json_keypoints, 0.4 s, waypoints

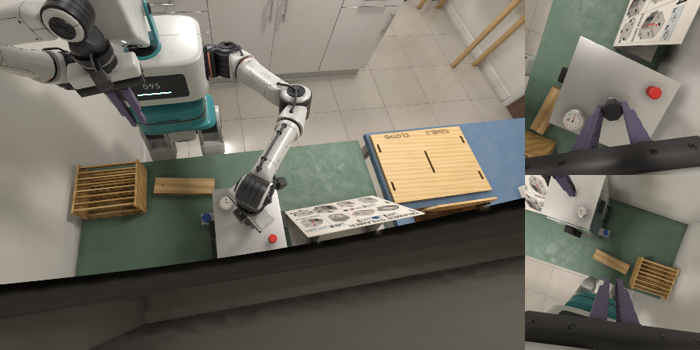R 302 -20 501, 8 4 -100, 15 -99 -3, 12. L 558 233 300, 0 0 -100, 85 52 0, 39. Base. Camera 723 187 1056, -37 14 -92, 18 98 8
{"right": {"points": [292.1, -24.6, 620.3, 299.6, -3.7, 501.3, 304.4, -35.4, 500.3]}, "left": {"points": [558.2, 233.4, 419.6, 583.1, 248.4, 299.6, 533.0, 217.9, 299.7]}, "base": [0.0, 0.0, 0.000]}

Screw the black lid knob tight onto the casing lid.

{"right": {"points": [292.1, -24.6, 620.3, 299.6, -3.8, 501.3, 304.4, -35.5, 500.4]}, "left": {"points": [558.2, 233.5, 413.6, 578.9, 245.9, 293.5, 537.3, 220.5, 293.7]}}
